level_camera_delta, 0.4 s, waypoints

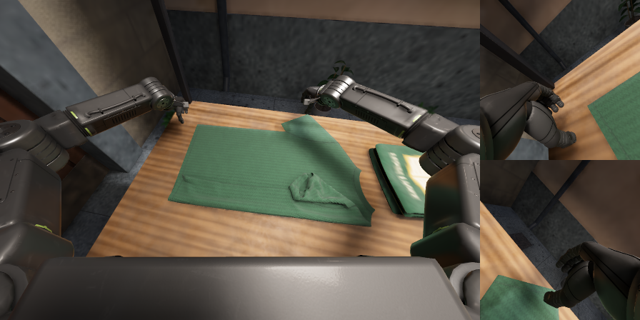R 273 431 561, 0 97 22, -5 -22 97, 44, tips 12 11 105, 18 67 105, 4 67 105, -10 68 102, -23 69 92. L -237 455 526, 0 100 4, 0 4 -100, 44, tips 12 -11 105, 18 -68 105, 3 -68 105, -10 -68 102, -24 -70 92. Base. Head 0 56. Camera 1362, 0 83 56, 100 0 0

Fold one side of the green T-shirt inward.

R506520329484481497499t500500500i500500500r500500500l500500500 L500500500t500500500i500500500r500500500l500500500 B500500500
